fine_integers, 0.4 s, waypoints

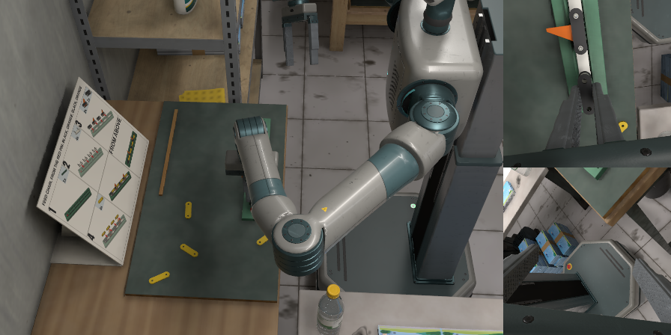R 359 -247 105, -8 68 -73, 51 -60 -61, 128. L 485 229 64, 0 0 -100, -100 1 0, 15. Base. Camera 399 1239 1496, 5 -61 -79, -100 -5 -3
35926,-24651,10487,-22996,-6725,-1607,12800,48476,22881,6398,22048,-22362,-11,1528,0,0,0

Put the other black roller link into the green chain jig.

35920,-24641,10494,-23000,-6728,-1607,12800,48408,22904,6032,22050,-22362,1,943,-7,-12,-3
